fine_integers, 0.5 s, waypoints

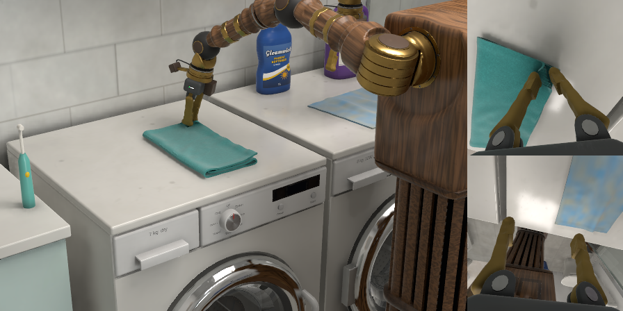R 427 -36 1036, 0 0 -100, 0 -100 0, 100. L 658 303 888, 20 13 -97, 55 -83 0, 17. Camera -969 1356 1628, 74 -54 -40, -59 -81 0
42705,-3619,103643,31409,19,-43,10000,65792,30282,88798,-29204,-8827,-3502,1657

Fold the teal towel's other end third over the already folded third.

42702,-3623,103641,31410,17,-24,10000,67796,26956,88535,-28503,-8608,-5496,2854
